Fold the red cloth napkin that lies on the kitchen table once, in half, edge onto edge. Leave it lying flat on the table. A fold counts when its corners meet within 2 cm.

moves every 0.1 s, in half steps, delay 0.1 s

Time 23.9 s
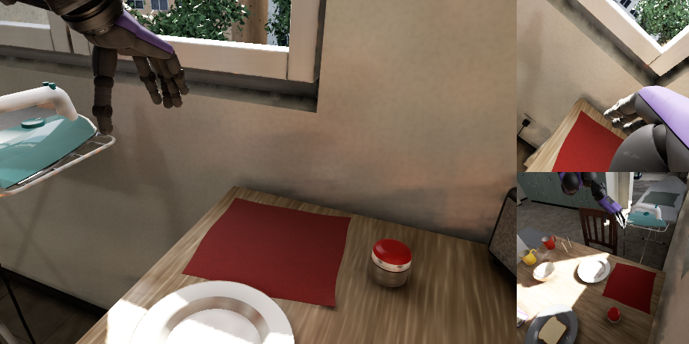C528 R460543379500600499540501592093t515490622i521603619m504605623r487605619l472601598e404512307

hold
Rm500499500
Ri498500500m500485501r500493502l500498501
Ri496500500m500461494r500464501l501481507
Ri495500500m501442477r501441485l504457503
Rm502447465r503437465l509439482
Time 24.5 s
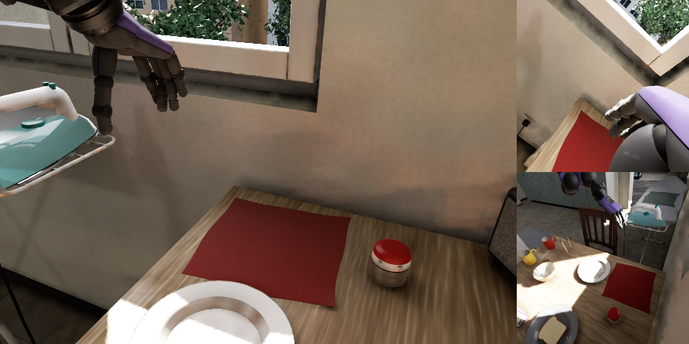C528 R460543379500600499540501592087t515490622i519603619m504580622r487585623l472592603e404512307

Rm502468470r505459461l509450468
Ri499500500r503483470
Rm501497493r501497490l503491483
Rm500499497r500499497l502498494
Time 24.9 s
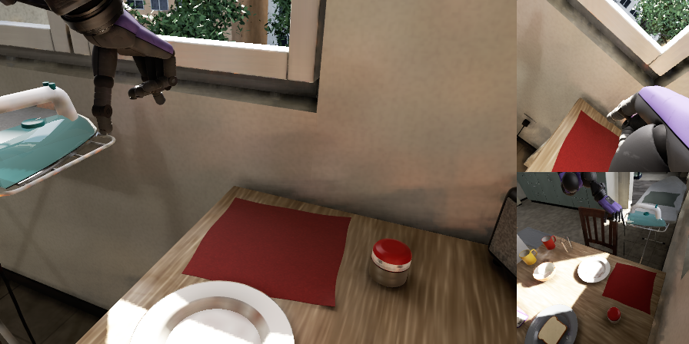C528 R460543379500600499540501592065t515490622i516603619m506537589r491532582l481534575e404512307

Rr500499497 B504500500
Rr500499496l501500498 B516500500
B532500500
B547500500
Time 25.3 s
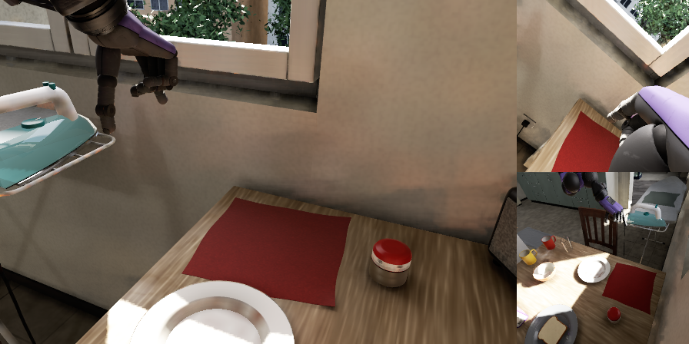C528 R461544381500600499540501592065t515490622i516603619m506537587r491532580l482533571e404512308

B557500500
B562500500
B561500500
B556500500
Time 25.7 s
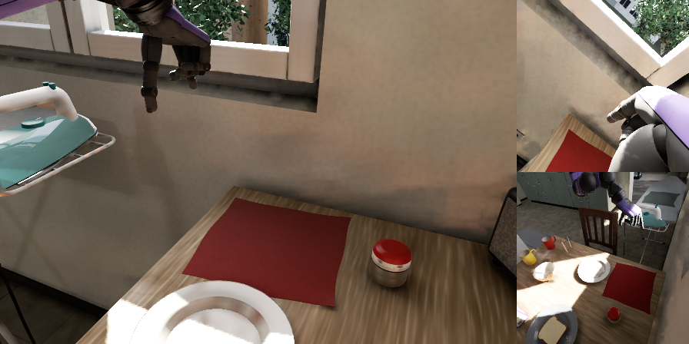C528 R470543403500600500540500592065t515490622i516603619m506537587r491532579l482532570e413512328

B545500500
B531499500
B514499500
hold
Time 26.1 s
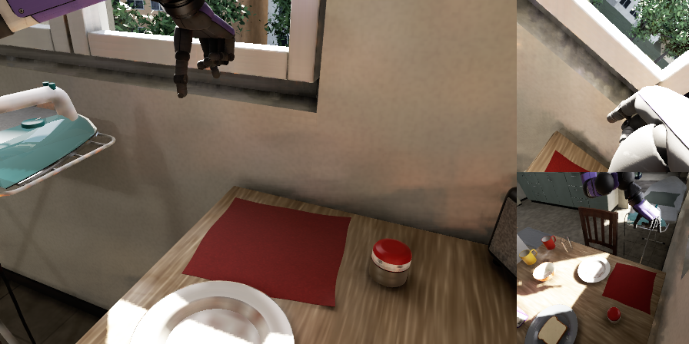C528 R477543418500600499540501592065t515490622i516603619m506537587r491532579l482532570e421512345

hold
hold
hold
hold
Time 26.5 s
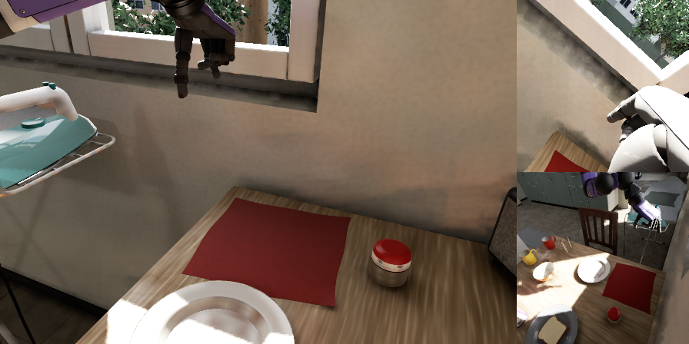C528 R477543417500600499540501592065t515490622i516603619m506537587r491532579l482532570e421512345

R502506501500516500500
R503510499500530500500
R500516496499534502500
R504512495500532500500
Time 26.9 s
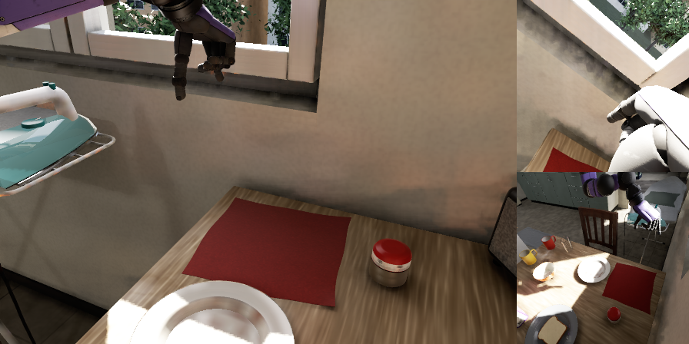C528 R477545417499600499553501585065t515490622i516603619m506537587r491532579l482532570e413513343

R504512495500528500500
R501514494500526500500
R505514493500524500500
R504516495500522500500
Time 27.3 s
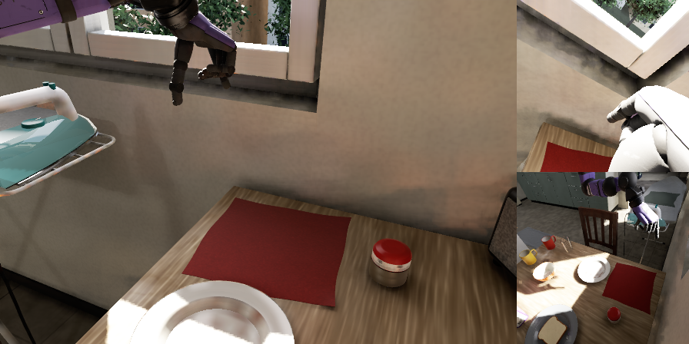C528 R478548417498600500566502575065t515490622i516603619m506537587r491532579l482532570e406514340

R505520493500524500500
R505524493500528500500
R505532493498532499500
R508538492498536499500
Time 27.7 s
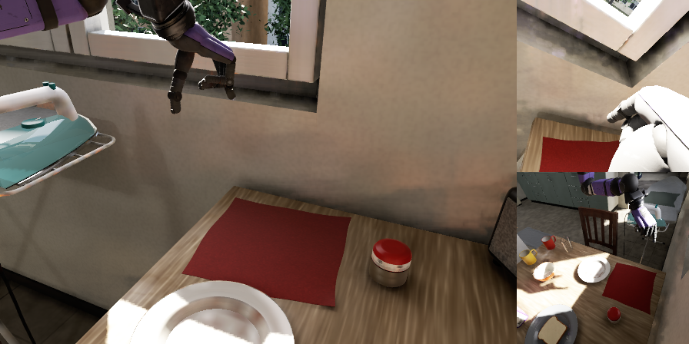C528 R478552416496600500578503562065t515490622i516603619m506537587r491532579l482532570e403514338

R506546492497540501500
R507550490497540501500
R507552494499540502500
R507554494500540500500
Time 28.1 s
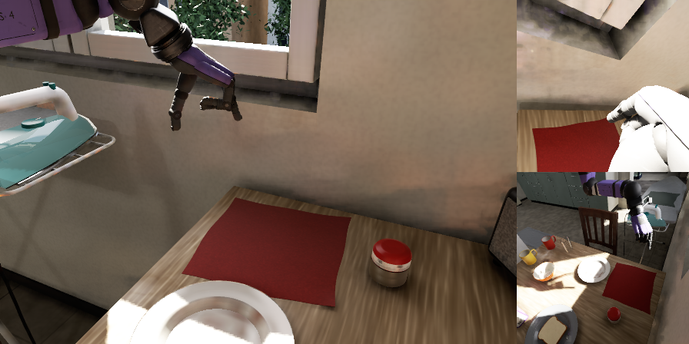C528 R480562414495600501593504536065t515490622i516603619m506537587r491532579l482532570e405514342

R507558494499540502500
R508558492497538501500
R508558492497538501500
R506560492499540502500
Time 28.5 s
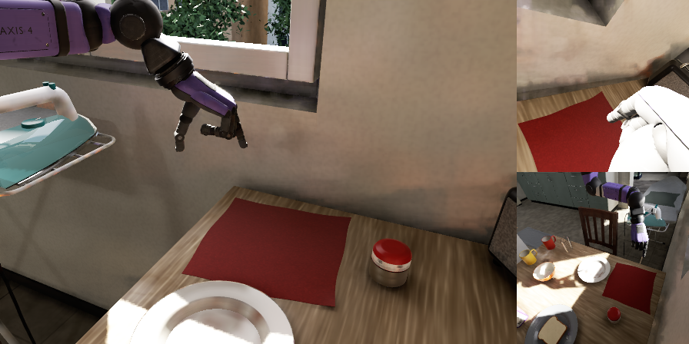C528 R481572413495600501599505513065t515490622i516603619m506537587r491532579l482532570e407514346

R505560493499540502500
R507558494499540502500
R507556494500538500500
R507554494499538502500
